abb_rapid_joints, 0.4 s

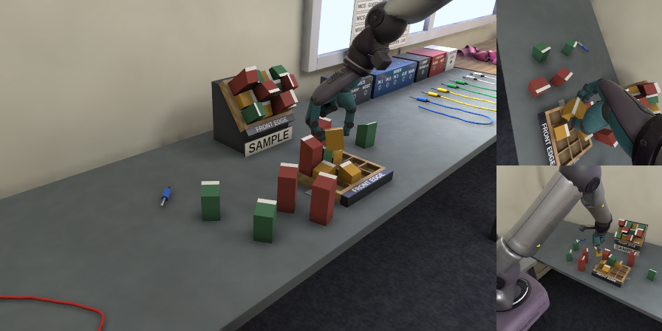R joints 42 47 39 97 -13 27 -50, 568 -64 162, -9 -17 -98, 73 66 -18, 33, tips 14 23 124, 23 71 125, 6 71 125, -10 42 56, -22 42 51. Torso joints 755. Base. Camera 96 614 502, 65 -60 -46, -67 -74 0
MoveAbsJ [42.5,46.7,39.1,96.5,-13.3,27.0,-50.4], vmax, fine, tool0;
g_MoveTo 33.1;
Set_thumb [14.5,22.9,124.3];
Set_index [23.3,71.0,125.0];
Set_middle [6.2,71.0,125.1];
Set_ring [-10.1,42.0,56.2];
Set_little [-21.8,41.8,50.6];
Set_torso [755.2];
Set_base [0.0,0.0,0.0];

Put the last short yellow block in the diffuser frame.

MoveAbsJ [58.9,56.6,51.2,90.3,-17.2,39.3,-78.8], vmax, fine, tool0;
g_MoveTo 18.5;
Set_thumb [15.3,39.0,120.9];
Set_index [22.7,63.1,123.4];
Set_middle [5.9,62.9,122.8];
Set_ring [-10.6,41.5,56.9];
Set_little [-21.5,41.8,50.5];
Set_base [0.0,-0.1,0.0];
